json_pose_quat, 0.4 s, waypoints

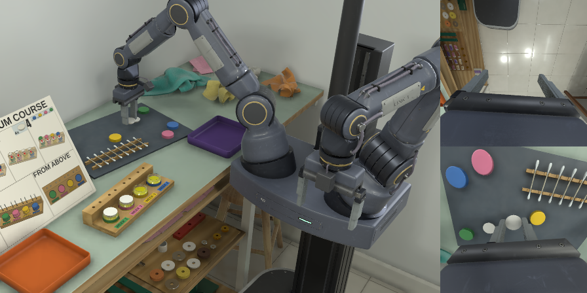R 135 -649 63, 0 0 -100, 99 16 0, 35. L 396 203 264, 0 0 -100, 0 100 0, 110. Base. Camera 1292 570 977, -69 -50 -52, -61 79 5
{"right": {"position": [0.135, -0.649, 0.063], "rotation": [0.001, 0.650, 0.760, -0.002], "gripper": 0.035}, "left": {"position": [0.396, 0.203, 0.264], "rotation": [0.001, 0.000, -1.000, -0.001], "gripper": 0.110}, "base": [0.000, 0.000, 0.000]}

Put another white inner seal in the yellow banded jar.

{"right": {"position": [0.229, -0.533, 0.086], "rotation": [0.000, 0.650, 0.760, 0.000], "gripper": 0.027}, "left": {"rotation": [0.000, 0.000, -1.000, 0.000]}}
